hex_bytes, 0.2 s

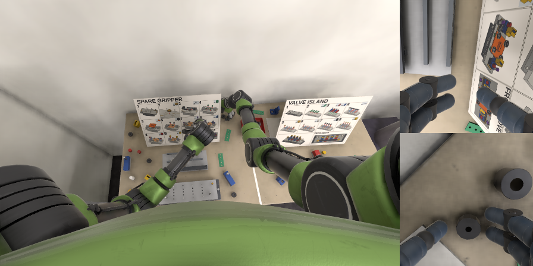R 143 947 522, 0 100 0, 87 0 -50, 40, tips 0 -29 145, 12 28 147, -12 28 146. L 3 840 331, -1 100 0, -9 0 100, 22, tips 0 20 146, 12 -19 147, -12 -19 146. Base. Head -4 67. Camera 965, 0 92 39, 100 0 0

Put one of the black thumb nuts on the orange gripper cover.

800800800800800800C2F8008208008007E08008007E0800800800800800800800D44800800800800800800800800800800800800800800
